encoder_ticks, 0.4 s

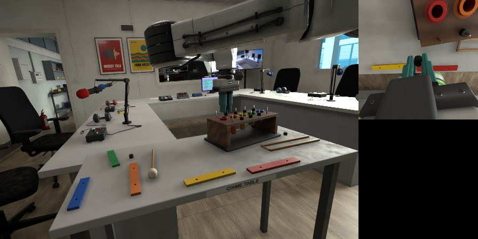R joints -34 85 89 106 -85 -92 -59, 734 -145 192, 0 0 -100, -22 -98 0, 17. Torso joints 440. Base. Camera 297 429 340, 77 -59 -25, -62 -78 -6
1662,3013,3064,3253,1077,999,1373,17,440,0,0,2048

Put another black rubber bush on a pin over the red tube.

1756,3010,3071,3191,1084,1014,1339,0,439,0,0,2048
